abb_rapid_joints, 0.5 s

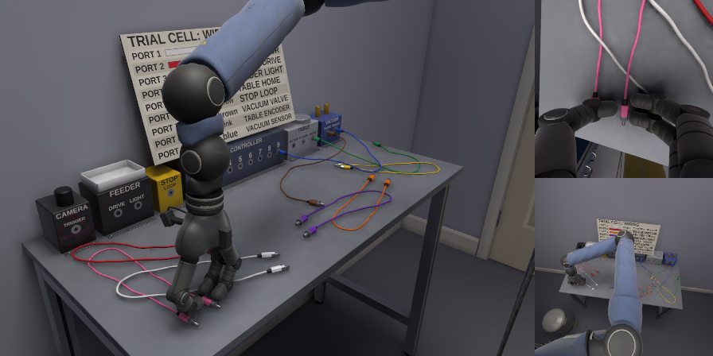R joints 83 19 -110 105 -65 -13 -87, 639 51 6, 2 9 -100, -15 -98 -9, 16, tips 0 -20 159, 15 19 160, -15 18 160. Torso joints 791. Camera 329 552 505, 33 -85 -41, -93 -36 0
MoveAbsJ [82.5,18.6,-109.9,104.6,-64.6,-13.4,-87.4], vmax, fine, tool0;
g_MoveTo 16.2;
Set_thumb [0.0,-20.2,159.1];
Set_index [15.2,18.7,159.9];
Set_middle [-15.2,18.4,159.6];
Set_torso [791.1];

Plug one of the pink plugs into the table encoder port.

MoveAbsJ [82.4,18.6,-109.9,104.6,-64.5,-13.6,-87.5], vmax, fine, tool0;
g_MoveTo 16.4;
Set_thumb [0.0,-20.2,158.1];
Set_index [15.2,18.2,159.9];
Set_middle [-15.2,18.0,159.3];
